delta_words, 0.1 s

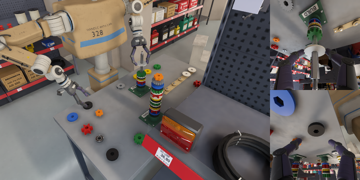R -285 696 733, 49 87 9, -17 -1 99, 74, tips 0 -45 146, 0 46 147. L 43 539 894, 15 87 -47, 95 1 32, 54, tips 0 35 146, 0 -36 147. Base. Camera 754, 0 65 76, 100 -1 0

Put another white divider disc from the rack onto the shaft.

R right 0 close 1t500500500i500500500 L down 25 away 1 tipaway 0 close 15t500491498i500514498
